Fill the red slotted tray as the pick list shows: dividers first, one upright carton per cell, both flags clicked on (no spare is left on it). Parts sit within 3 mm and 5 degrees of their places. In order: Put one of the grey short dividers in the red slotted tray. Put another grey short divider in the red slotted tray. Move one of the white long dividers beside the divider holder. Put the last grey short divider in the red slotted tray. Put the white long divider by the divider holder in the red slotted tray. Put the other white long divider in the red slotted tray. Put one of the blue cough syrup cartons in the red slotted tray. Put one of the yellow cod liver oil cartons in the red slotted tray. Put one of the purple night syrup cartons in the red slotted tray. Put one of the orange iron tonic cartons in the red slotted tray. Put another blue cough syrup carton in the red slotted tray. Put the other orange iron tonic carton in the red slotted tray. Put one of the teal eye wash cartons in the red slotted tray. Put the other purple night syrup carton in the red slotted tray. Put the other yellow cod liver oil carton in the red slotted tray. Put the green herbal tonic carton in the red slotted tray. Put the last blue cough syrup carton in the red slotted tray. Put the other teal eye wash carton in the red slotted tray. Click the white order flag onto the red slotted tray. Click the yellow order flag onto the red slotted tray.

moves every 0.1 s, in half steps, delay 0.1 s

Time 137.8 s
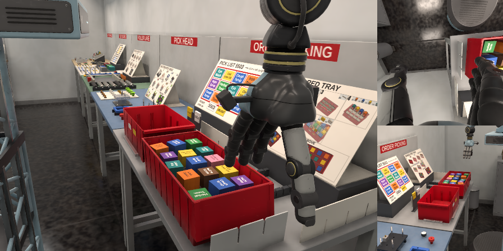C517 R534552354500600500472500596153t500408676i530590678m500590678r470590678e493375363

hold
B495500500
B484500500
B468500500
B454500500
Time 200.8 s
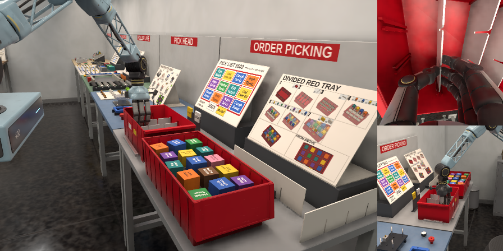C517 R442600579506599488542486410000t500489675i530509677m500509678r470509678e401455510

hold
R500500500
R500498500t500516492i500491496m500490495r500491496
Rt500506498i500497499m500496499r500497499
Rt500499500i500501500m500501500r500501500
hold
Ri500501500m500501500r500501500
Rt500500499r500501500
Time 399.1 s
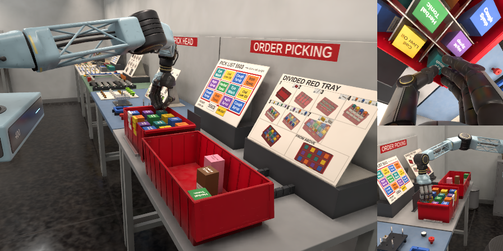C517 R467584603489599505410488543005t500485676i530513678m500513678r470513678e465496486

R500478500t500501500
hold
hold
hold
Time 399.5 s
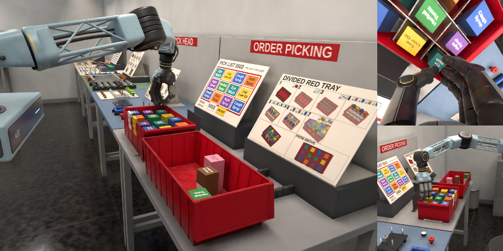C517 R467580603489599505410488543004t500485676i530513678m500513678r470512678e464493486

R495474497
R486448493t500498500i500502500m500502500r500502500e501472489
R462424481t500494500i500505500m500505500r500506500e506450476
R433420466t500498500i500501500m500501500r500502500e511436462
R407430454t500496500i500504500m500503500r500504500e509424456
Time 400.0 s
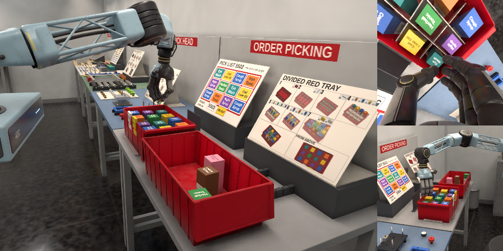C517 R464572602489599505410488543007t500484676i530514678m500514678r470514678e465488483

R391446446t500498500i500502500e508432459
R384470444t500495500i500505500m500505500r500505500e504442462
R381482443t500499500i500501500m500502500r500501500e500450469
R379492441t500496500i500504500m500504500r500504500e496456476
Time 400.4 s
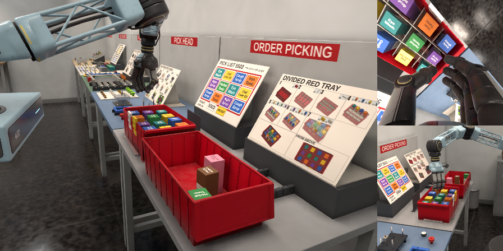C517 R441561591490599506410488543016t500480676i530518678m500518678r470518678e466471473

R376496440t500498500i500502500m500502500r500501500e493460481
R376500438t500495500i500505500m500505500r500505500e490460486
R374500438t500493500i500507500m500507500r500507500e485462491
R377498442t500490500i500510500m500510500r500510500e481464499
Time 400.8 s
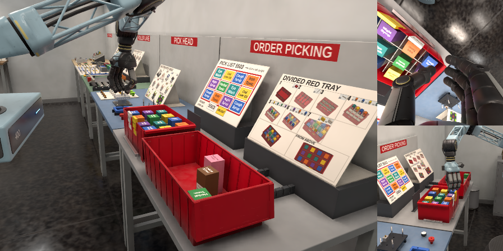C517 R416560579490599506410488543023t500476676i530522678m500522678r470522678e464462470

R384498446t500488500i500511500m500511500r500511500e478468504
R408498458t500488500i500512500m500512500r500512500e481476505
R437500471t500487500i500512500m500512500r500512500e485486506
R469500485t500488500i500512500m500512500r500512500e493496504
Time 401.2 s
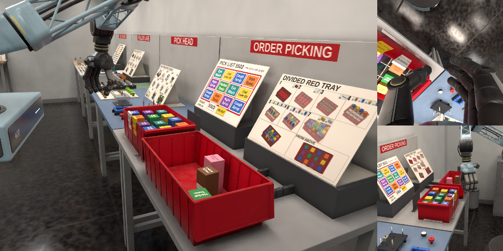C517 R395560569490599506410488543048t500464676i530535678m500535678r470535678e460456471

Rt500490500i500509500m500509500r500509500e499502502
hold
R500500500
hold
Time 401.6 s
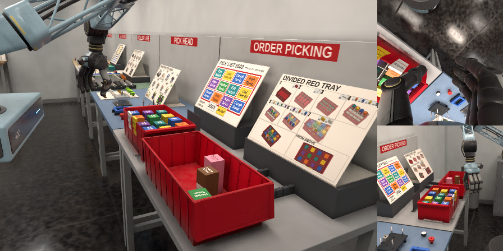C517 R393560568489599505410488543068t500453676i530545678m500545678r470545678e460456471

hold
hold
hold
hold
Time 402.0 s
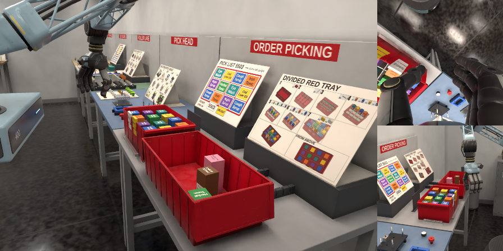C517 R393560568489599505410488543070t500453676i530545678m500545678r470545678e460457471

hold
hold
hold
hold
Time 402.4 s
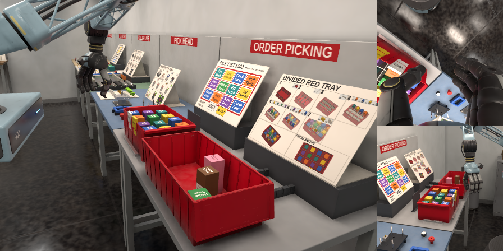C517 R393560568489599505410488543070t500453676i530545678m500545678r470545678e460457471

done
